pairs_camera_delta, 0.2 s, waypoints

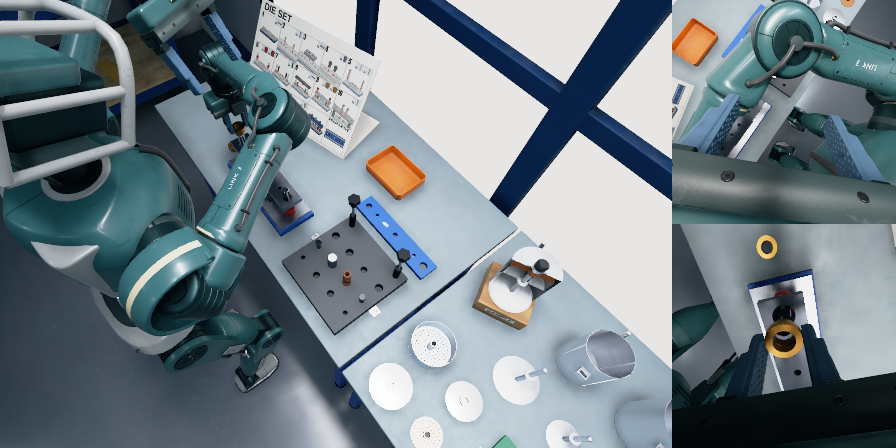R -256 -259 1029, -1 47 88, 80 -53 29, 34. L -192 -244 622, 45 64 63, -51 76 -41, 82. Base. Camera 1808, 1 -48 -88

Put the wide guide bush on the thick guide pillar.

R: position x=+0 y=+2 z=+4 grip=-33 | L: position x=+0 y=+0 z=+0 | base forward=+0 left=+0 turn_left=+0.0
